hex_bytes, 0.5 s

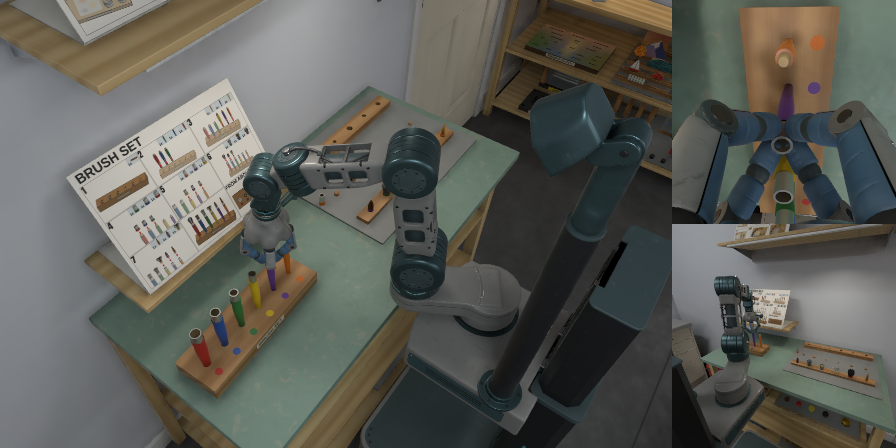R -156 1013 768, -6 100 1, 18 2 -98, 10, tips 0 -15 156, 14 0 155, 0 13 155, -14 0 156. Base. Camera 1184, 0 76 65, 100 0 0

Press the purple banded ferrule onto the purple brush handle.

80080180B800800800DD08006A6888A0980092B800A0492B5F380092D800800800
